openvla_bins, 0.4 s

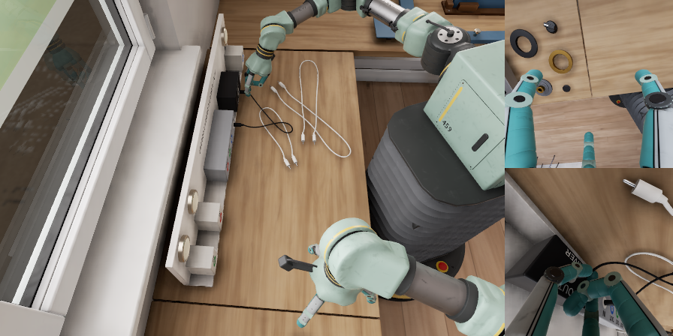R -11 -288 1250, -33 65 68, 46 74 -48, 9, tips 0 -3 141, -18 -10 95, -8 12 149. L 150 238 666, 4 51 86, -29 -82 50, 142, tips 0 82 147, 71 -41 147, -71 -41 147. Base. Camera 1690, -4 -51 -86

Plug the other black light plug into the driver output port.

127 128 128 128 128 128 0 128 128 128 128 128 128 128 128 128 128 128 128 128 128 128 255 128 128 128 128 128 128 128 128 128 128 128 128
